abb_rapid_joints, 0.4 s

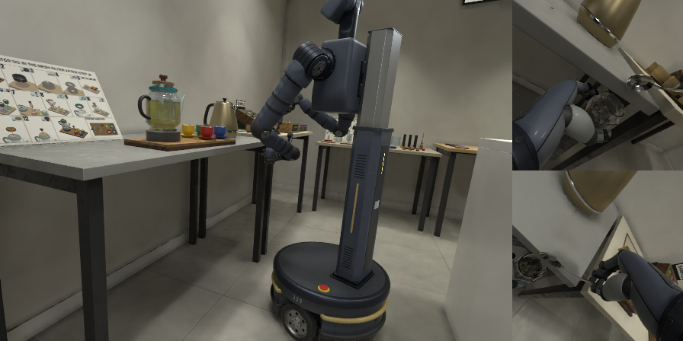R joints 26 28 -28 118 20 -87 5, 536 -176 861, 17 -23 -96, 88 47 5, 0, tips 14 42 125, 24 53 125, 6 54 125, -10 43 56, -22 42 51. L joints 37 9 -101 81 134 76 10, 493 -90 721, 67 -70 -25, -72 -69 0, 56, tips 15 -11 125, 24 -82 125, 7 -83 126, -10 -43 56, -22 -41 51. Torso joints 649. Base. Camera -559 1161 931, 67 -72 -19, -72 -69 7
T_ROB_R: MoveAbsJ [26.1,27.8,-28.1,118.2,19.8,-86.8,5.0], vmax, fine, tool0;
T_ROB_R: g_MoveTo 0.0;
T_ROB_R: Set_thumb [14.1,42.1,124.5];
T_ROB_R: Set_index [24.0,52.8,124.6];
T_ROB_R: Set_middle [6.0,54.4,125.4];
T_ROB_R: Set_ring [-10.0,43.1,56.2];
T_ROB_R: Set_little [-21.8,41.7,50.7];
T_ROB_L: MoveAbsJ [36.7,9.3,-101.2,81.0,134.3,76.4,10.4], vmax, fine, tool0;
T_ROB_L: g_MoveTo 56.1;
T_ROB_L: Set_thumb [14.9,-11.3,124.5];
T_ROB_L: Set_index [23.7,-82.2,125.5];
T_ROB_L: Set_middle [6.6,-82.7,125.9];
T_ROB_L: Set_ring [-10.3,-43.0,56.2];
T_ROB_L: Set_little [-22.1,-41.5,50.8];
Set_torso [648.9];
Set_base [0.0,0.0,0.0];

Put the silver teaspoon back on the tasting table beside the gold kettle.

T_ROB_R: MoveAbsJ [33.1,36.6,-38.8,118.2,24.9,-82.6,15.4], vmax, fine, tool0;
T_ROB_R: Set_thumb [16.1,57.1,118.5];
T_ROB_R: Set_index [21.4,44.6,121.1];
T_ROB_R: Set_middle [5.4,46.5,121.6];
T_ROB_R: Set_ring [-10.1,43.3,56.1];
T_ROB_R: Set_little [-21.4,41.7,50.6];
T_ROB_L: MoveAbsJ [36.6,9.3,-101.2,80.9,134.2,76.3,10.5], vmax, fine, tool0;
T_ROB_L: g_MoveTo 41.1;
T_ROB_L: Set_thumb [17.9,-35.6,121.3];
T_ROB_L: Set_index [22.4,-70.2,124.3];
T_ROB_L: Set_middle [6.3,-68.8,123.3];
T_ROB_L: Set_ring [-10.6,-42.4,56.0];
T_ROB_L: Set_little [-21.8,-41.5,50.7];
